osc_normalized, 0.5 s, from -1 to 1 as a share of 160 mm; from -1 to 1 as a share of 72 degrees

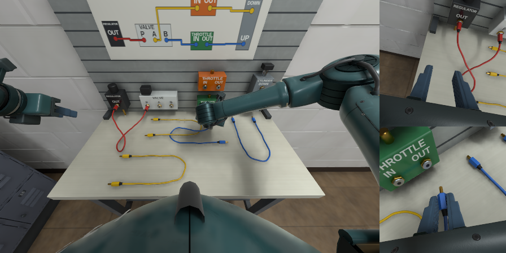R 555 -113 62, 66 -29 -69, -40 -92 1, 14. L 425 395 201, 63 2 -78, 1 -100 -1, 34. Base. Head 0 45. Camera 111 0 455, 71 0 -70, 0 -100 0

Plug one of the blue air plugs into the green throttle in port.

[-0.006, 0.150, -0.016, -0.003, -0.002, 0.260, 1.00, 0.000, 0.000, 0.000, 0.000, 0.000, 0.000, 0.38, 0.000, 0.000, 0.000, 0.000, 0.000]
